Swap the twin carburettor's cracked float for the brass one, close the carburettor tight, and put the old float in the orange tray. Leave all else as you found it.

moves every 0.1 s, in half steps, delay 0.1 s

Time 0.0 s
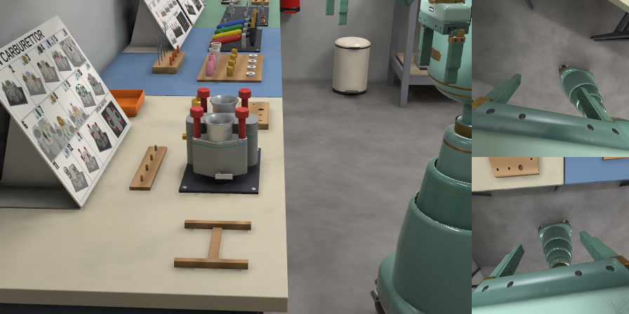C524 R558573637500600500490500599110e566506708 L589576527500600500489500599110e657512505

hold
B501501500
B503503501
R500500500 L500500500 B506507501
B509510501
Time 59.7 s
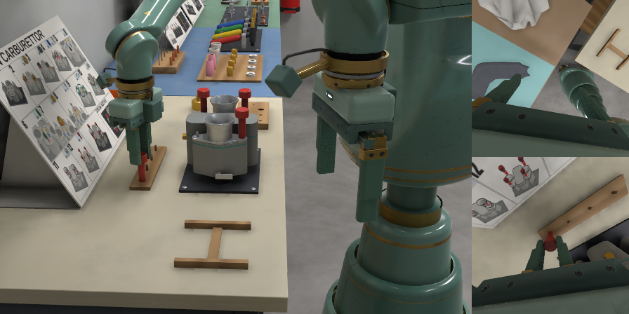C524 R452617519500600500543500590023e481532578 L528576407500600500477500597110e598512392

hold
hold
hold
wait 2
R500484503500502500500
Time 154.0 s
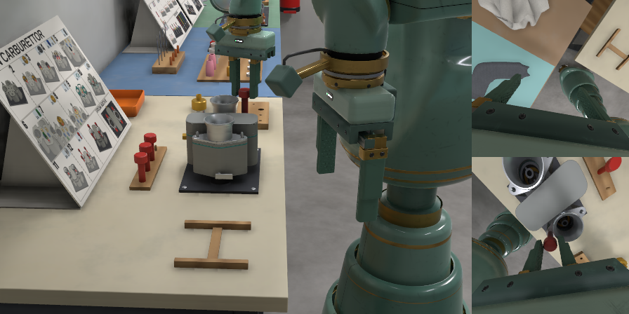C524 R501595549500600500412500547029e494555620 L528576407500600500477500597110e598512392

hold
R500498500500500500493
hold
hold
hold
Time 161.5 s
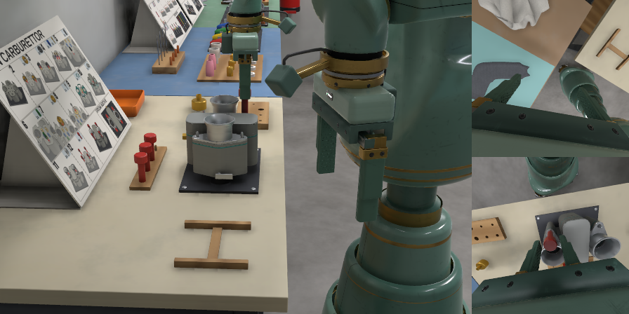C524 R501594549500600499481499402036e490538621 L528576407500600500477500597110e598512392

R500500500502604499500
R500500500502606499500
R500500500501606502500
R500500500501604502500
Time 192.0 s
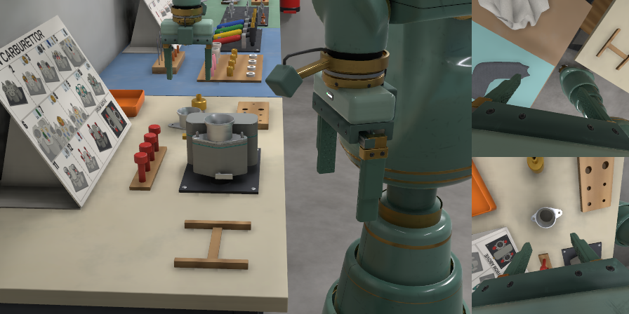C524 R471594585499600500600501494074e508520645 L528576407500600500477500597110e598512392

R526482431
R529488421
R531492417
R533492413
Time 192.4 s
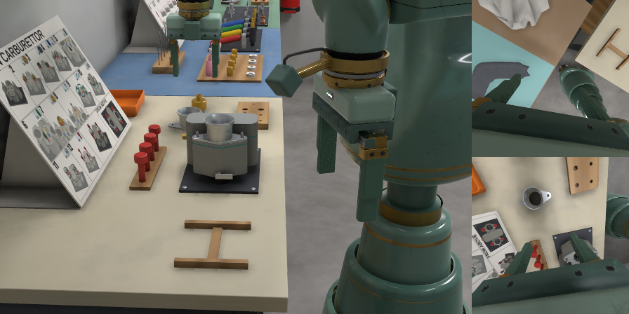C524 R476591571499600500600501494074e499517635 L528576407500600500477500597110e598512392

R534492412
R531494412
R527496410e457496420
R524498405
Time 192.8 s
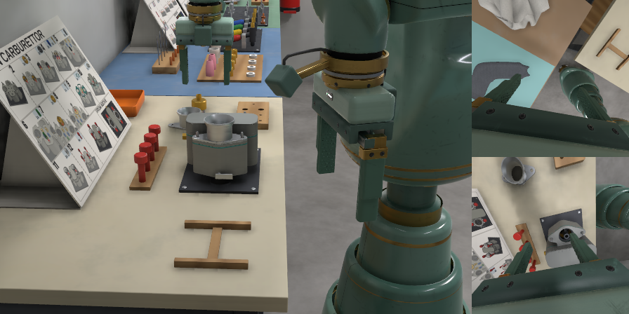C524 R483590552500600500600500494074e489516619 L528576407500600499477501597110e598512392

R521502402
R521504402
R523510408
R517518425
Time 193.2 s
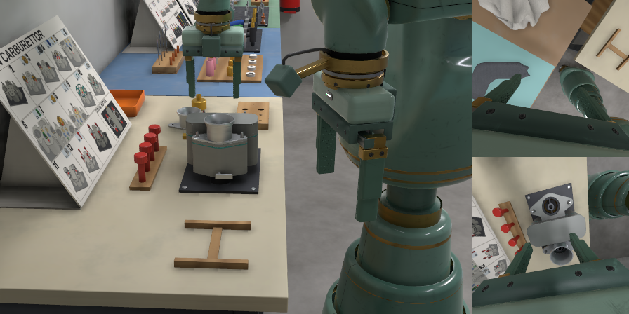C524 R488591530500600500600500494074e482518598 L528576407500600499477501597110e598511392

R509526448499500498496
R504536472
R503544490498500501500
R502530499
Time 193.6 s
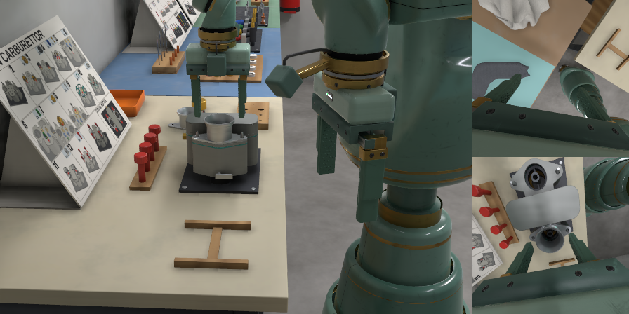C524 R490599520500600500600500494070e481523589 L528576407500600500477500597110e598512392

hold
hold
hold
R498500501500500500496
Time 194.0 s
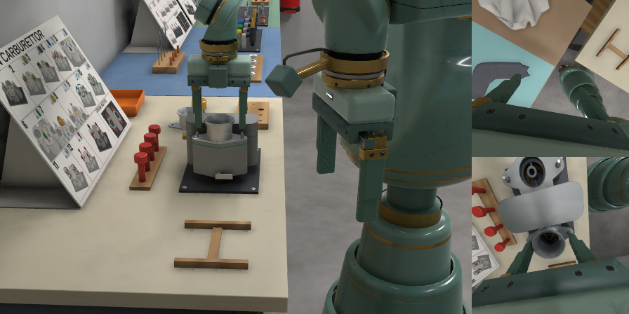C524 R490600520500600500600500494070e481524589 L528576407500600500477500597110e598512392

R497500502
hold
R498498501
R498498501500500500495
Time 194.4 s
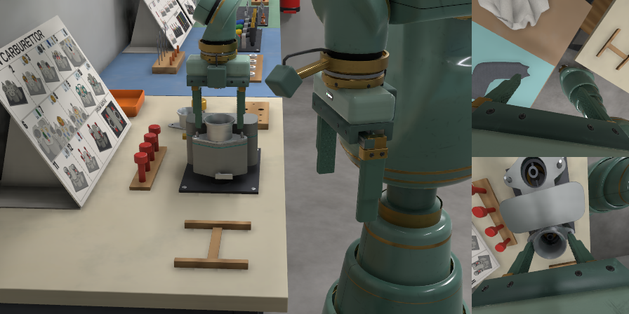C524 R489600521500600500600500494066e481524589 L528576407500600500477500597110e598512392

hold
R501500502500500500495
hold
R500500500500500500495
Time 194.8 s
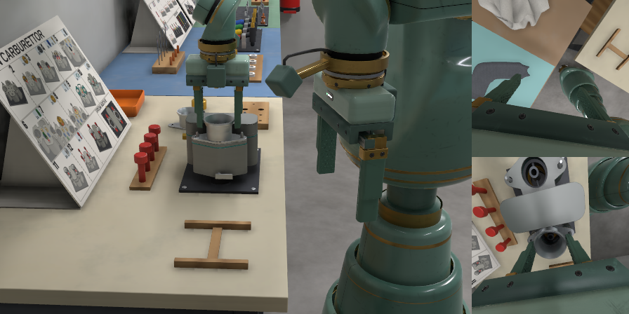C524 R489600521500600500600500494058e481524590 L528576407500600500477500597110e598512392

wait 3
R503494500
R503488500
R500482500
R498478501
R501476502
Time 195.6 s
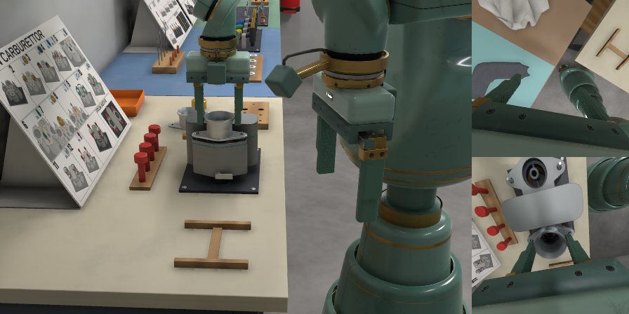C524 R489597521500600500600500494058e481522590 L528576407500600500477500597110e598512392

R502476503
R499472508
R496468518
R490476537
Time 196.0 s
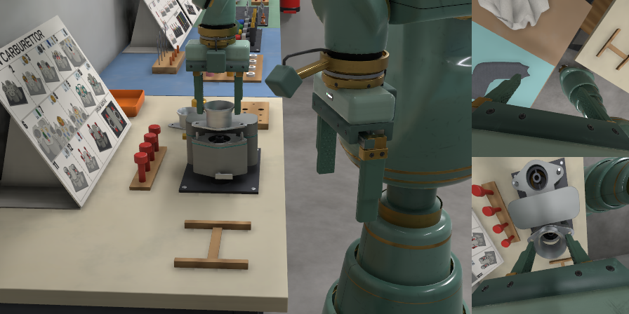C524 R489592522500600500600500494058e481518593 L528576407500600500477500597110e598512392

R482488553
R476496568
R472500576
R469500578
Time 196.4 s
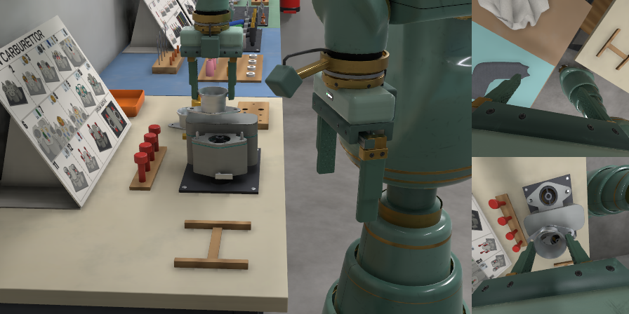C524 R484589537500600499600500494058e484517607 L528576407500600500477500597110e598512392

R469498576
R469500576
R469502576
R471508574
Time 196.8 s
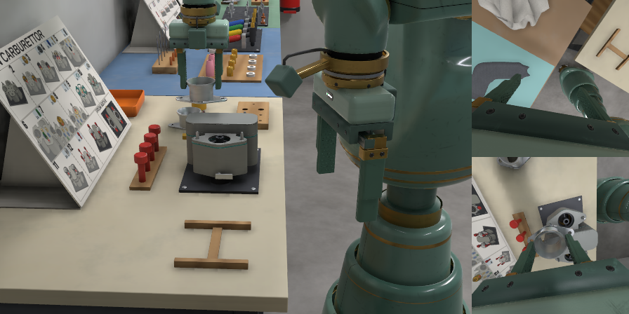C524 R478590551500600499600500494058e490517622 L528576407500600500477500597110e598512392

R471514572
R473516568
R477518560
R481532552
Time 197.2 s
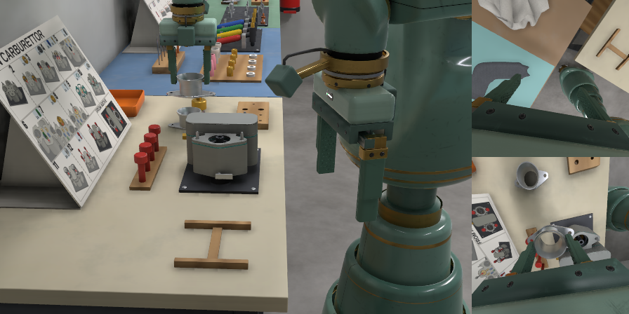C524 R472593566500600500600500494058e497519633 L528576407500600500477500597110e598512392

R484548545e514516522
R487564540
R490574530
R494578519
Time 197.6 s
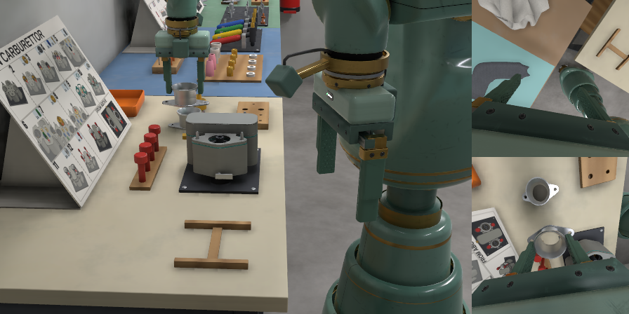C524 R468605576500600500600500494058e499524636 L528576407500600500477500597110e598512393

R499576508
R500560503
R500542500
R502524499
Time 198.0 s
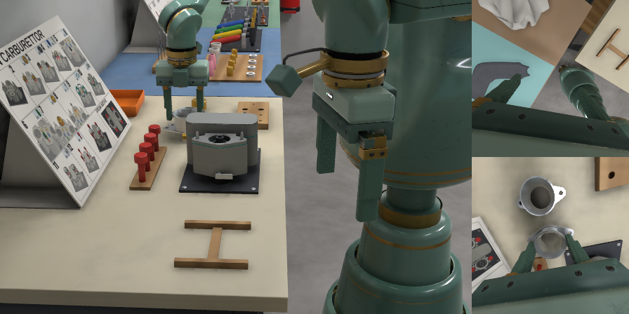C524 R468620578500600500600500494058e497531634 L528576407500600500477500597110e598512393

R502512499
R500506500
hold
hold
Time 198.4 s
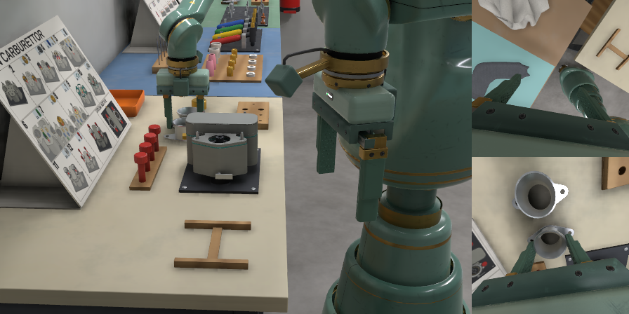C524 R468623578500600500600500494058e497532634 L528576407500600500477500597110e598512393

R502498499500500500514
hold
R500500500
hold
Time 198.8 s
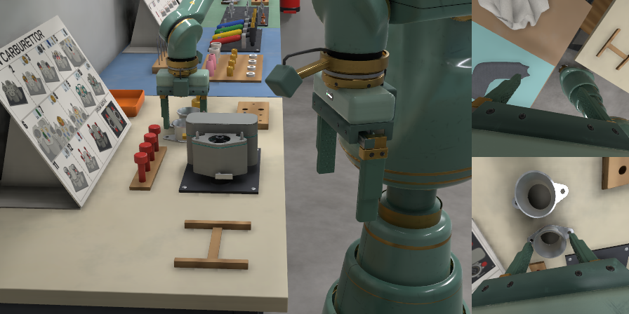C524 R468623578500600500600500494072e497532633 L528576407500600500477500597110e598512393

R501500502
hold
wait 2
R500490500 L500518503
R500480500 L498538504
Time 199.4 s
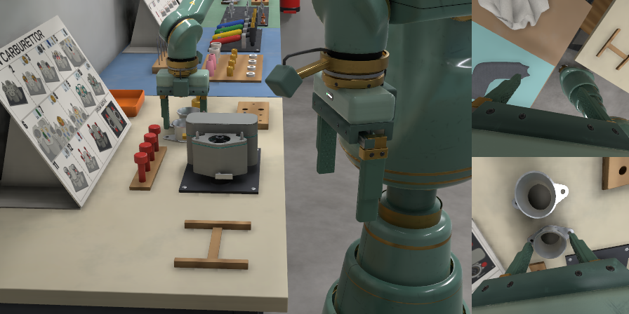C524 R468622578500600500600500494072e497532634 L528578407500600500477500597110e598513392

R502470499 L500560507
R502464499 L501576514500502500496
R500462500500498500500 L501584524
R500464503500498500497 L500582533500502500500e496618501
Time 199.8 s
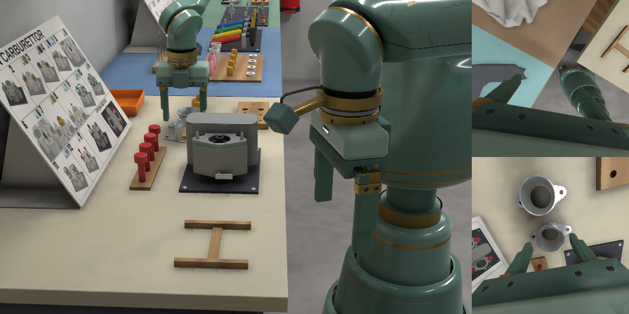C524 R468616577500600500600500494072e498528635 L528591409501600500478500598106e596527391

R499466506500494500507 L496560538
R500466507500490500496 L491532544498504501496
R503464510500488500500 L487512557498504501500
R504464515500484500495 L483500568500504500500
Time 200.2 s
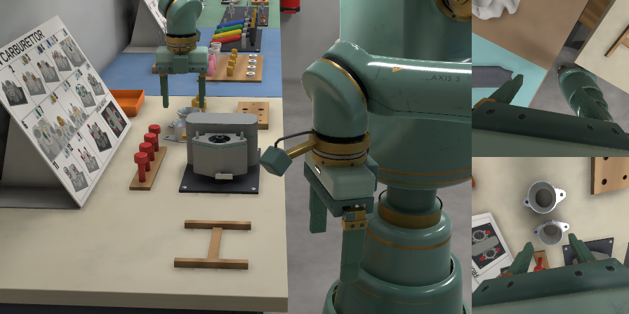C524 R468607579500600500600500501065e500525638 L526603420500600499480501598102e593547392

R503464518500480500495 L474496579500504500500
R503466520502476499500 L469496588500504500496
R504466522502472499495 L467496597500504500500e416560528
R502466523500470500500 L465496601500506500500
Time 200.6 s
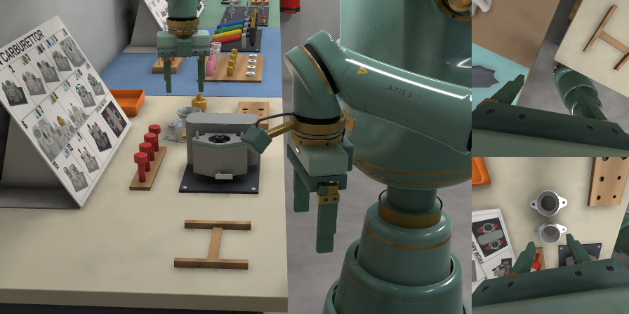C524 R468600583500600500599500516055e504521642 L521602436501600499483501599098e578560397

R505468526500468500495 L462496603501506502500
R506470528499468498500 L461494602501504502495
R502476523500472500495 L465492596502506499500e403518547
R500482517502480499500 L467490590502506499500
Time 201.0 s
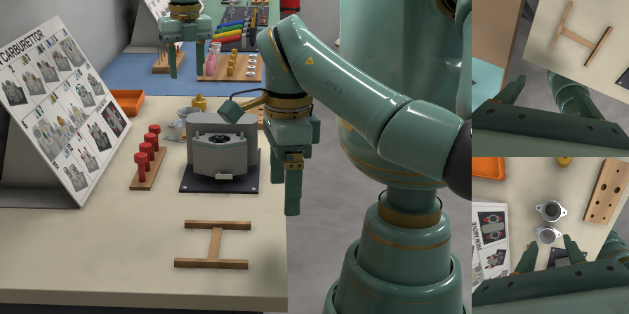C524 R469594588500600499592500539045e510519646 L513601458500600499487501599093e556566407

R500490510502488499495 L469490588501508502500
L470488590501508502496e420500557
L470486590503508500500
L471484589503508500497e426478558
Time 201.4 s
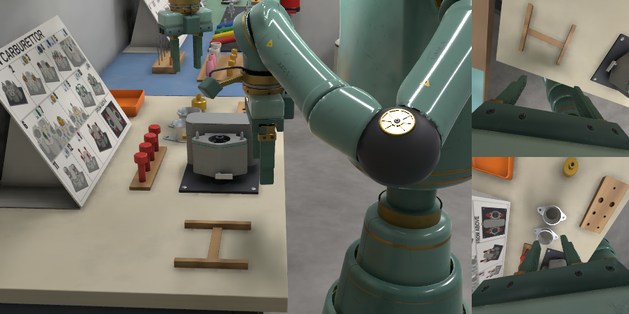C524 R469592590500600500589500546040e510519647 L506599478500600499493501600089e537565419

L473486588501510502500
L473486588501510502500
R503500500 L473490588502508499500e447496577
L471494589502506499496
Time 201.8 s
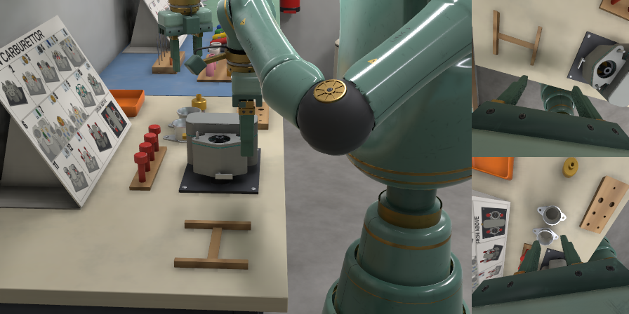C524 R469592590500600500589500546040e510519647 L500596497500600499500501600086e523561434

L471498592503506500500e465504586
L471500592
L474500592501504502500e477506590
L477500590501504502496
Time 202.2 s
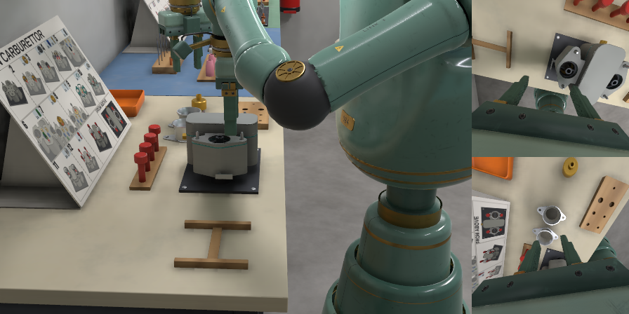C524 R469592590500600500589500546040e510519647 L494596517501600499503501600082e516560454

L481500579503504500500
L487502562e498508561
L494508545
L497512530
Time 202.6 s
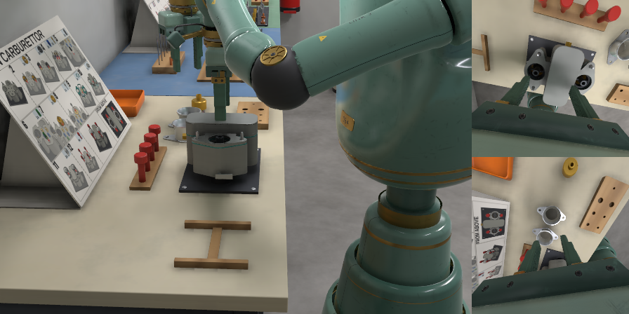C524 R469592590500600500589500546040e510519647 L490596533501600499506501600078e515561469

L499510516
L501504504501500502503
hold
L502500499501500502495
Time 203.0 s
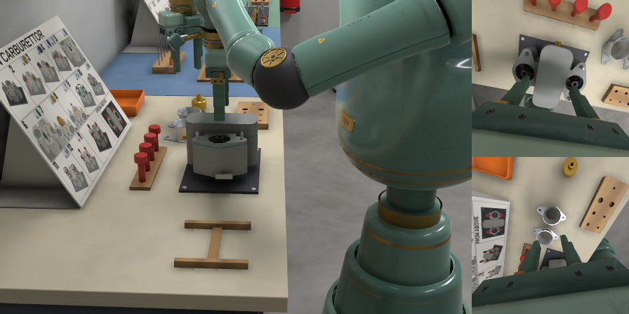C524 R469592590500600500589500546040e510519647 L490598536500600499506501600081e515562471

hold
hold
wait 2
L500502500
L500508500500500500497
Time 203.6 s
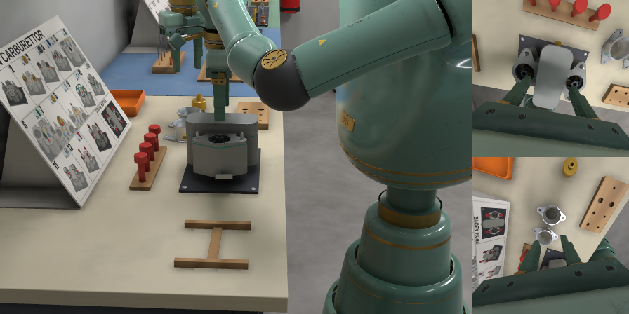C524 R469592590500600500589500546040e510519647 L490598536500600500506500600076e515562470

L502514499500500500507
L502518499
L500518500
L503518500500500500497
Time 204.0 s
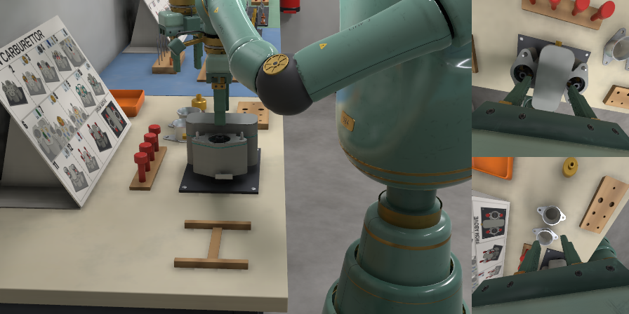C524 R469592590500600500589500546040e510519647 L490601536500600500506500600073e517565471

L502514499
L500510500e508512504
hold
hold
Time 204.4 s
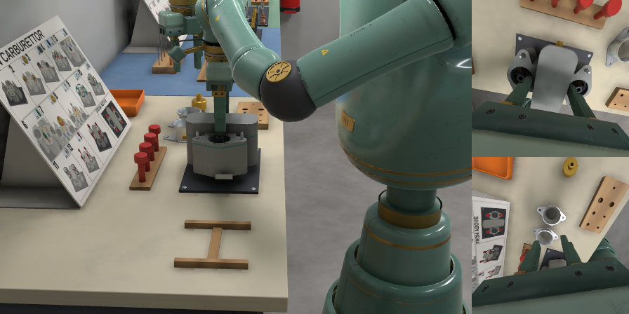C524 R469592590500600500589500546040e510519647 L490604536500600500506500600070e518567471

hold
L502500499500500500503
hold
L502498499500500500493
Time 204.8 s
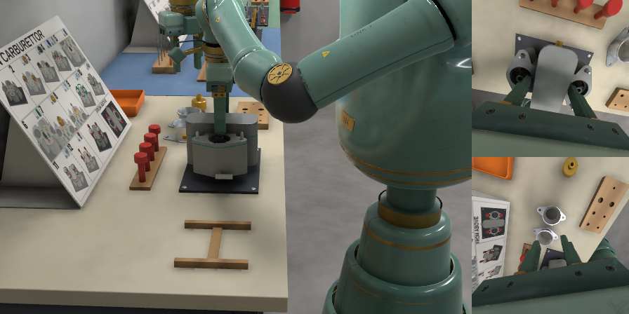C524 R469592590500600500589500546040e510519647 L490604536500600500506500600073e518567471

L500498500
L500500500500500500493
hold
L502500499500500500493
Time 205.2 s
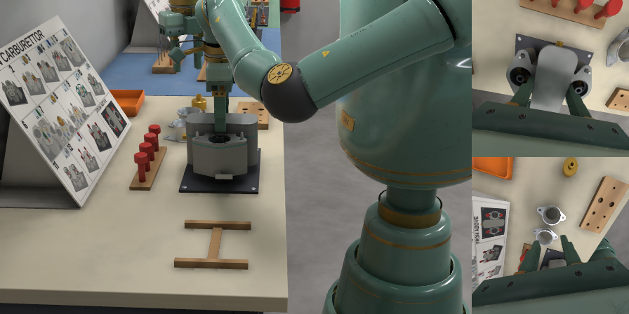C524 R469592590500600500589500546040e510519647 L490604536500600500506500600060e518567471

hold
hold
L502500499500500500504
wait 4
L500496500
L500494500
L500488500
L500484500
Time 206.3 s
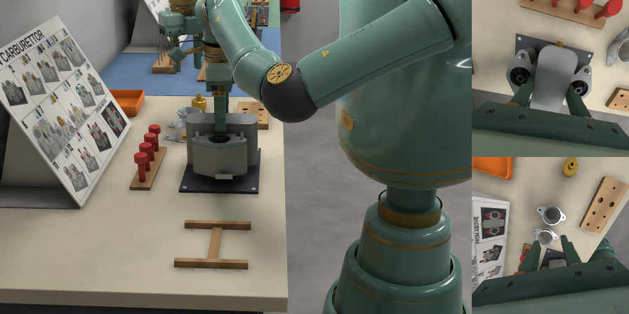C524 R469592590500600500589500546040e510519647 L490604536500600500506500600060e518567471

L502482499
L502478499
L500478500
L500480500
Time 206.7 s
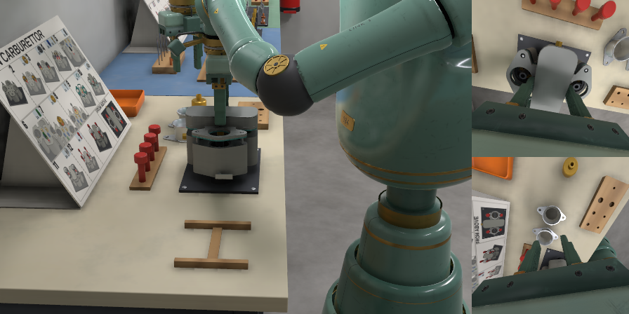C524 R469592590500600500589500546040e510519647 L490599536500600500506500600060e516563470

L500480500
L500478500
L500482500e489478496
L503484500
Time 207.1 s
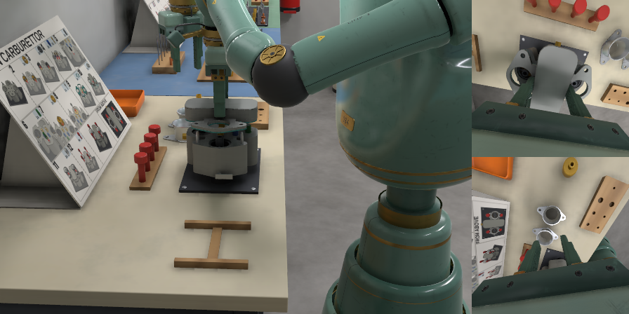C524 R469592590500600500589500546040e510519647 L490596536500600500506500600060e514559470

L503488500
L503490500
hold
hold
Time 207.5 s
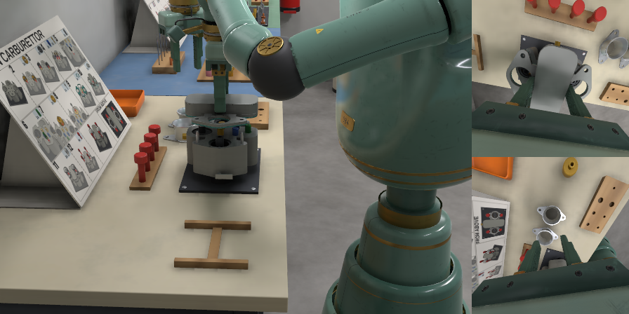C524 R469592590500600500589500546040e510519647 L490594536500600500506500600060e513558469

hold
L501498492
L500496480
L500494470
L498494461
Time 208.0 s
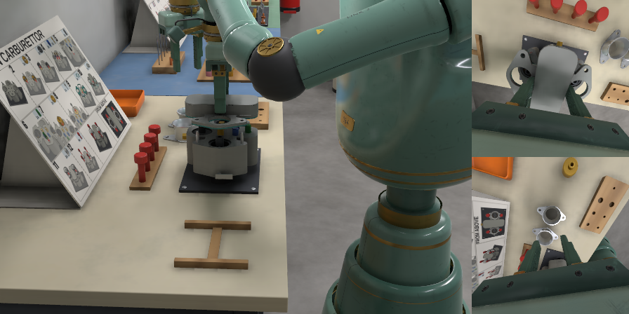C524 R469592590500600500589500546040e510519647 L490594533500600500506500600060e513557466

L499494451
L499494441
L498496437
L498498437e513504448
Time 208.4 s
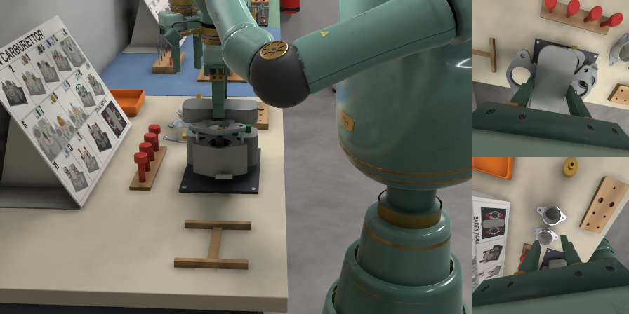C524 R469592590500600500589500546040e510519647 L489593522500600500506500600060e514557454

L499498438
L499498438
L501500437
L502500439e521506452
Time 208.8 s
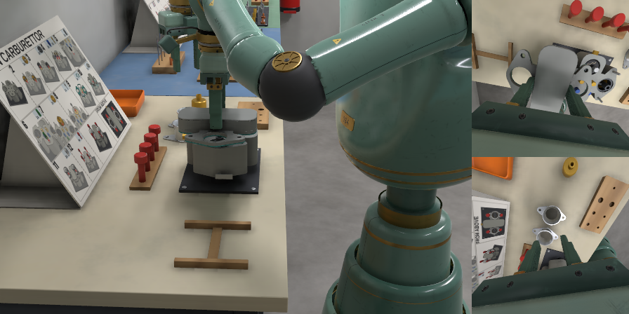C524 R469592590500600500589500546040e510519647 L489594506500600500506500600060e518558442

L500500440
L500500440
L500500440
R500498497 L503502440e527508460
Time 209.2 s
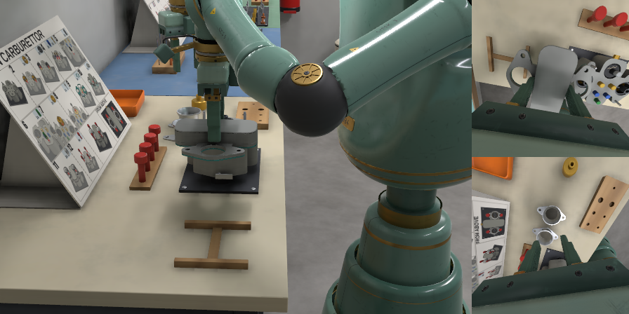C524 R469592590500600500589500546040e510519647 L488594495500600500506500600060e523559432

R504498489500498500500 L504504442
R507500480500494500503 L503506443
R508500467500488500500 L498512444
R508500457500484500495 L498520444
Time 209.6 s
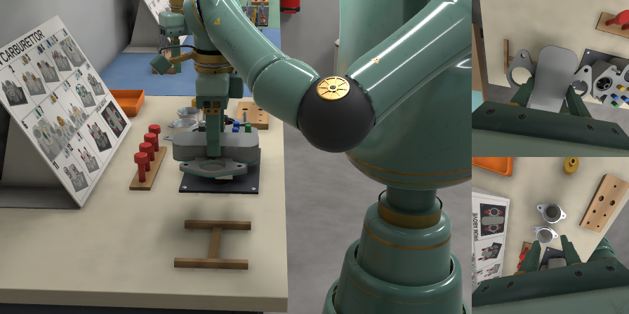C524 R470592587500600500587500549043e508519645 L489595482500600500506500600060e530561424

R511502444500480500500e466486465 L500526443e539528478
R515502434500478500495 L501534442
R517500430500476500500 L503542448
R517500430498476501500 L503546458
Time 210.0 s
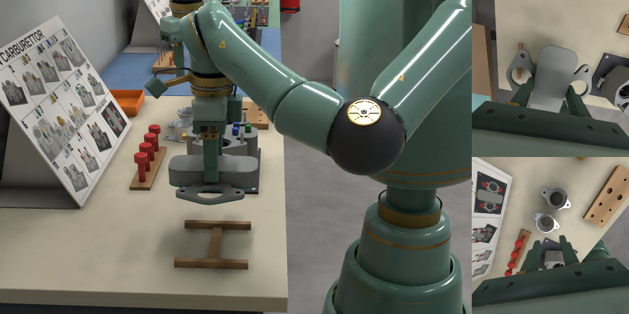C524 R472593574500600500579499562035e499516636 L488602470500600500506500600060e539568420

R516500431498476501500 L502548469
R516502431499476498500 L503548480
R516502431499474498500 L500544487e522536513
R516502431498474501496 L500538493
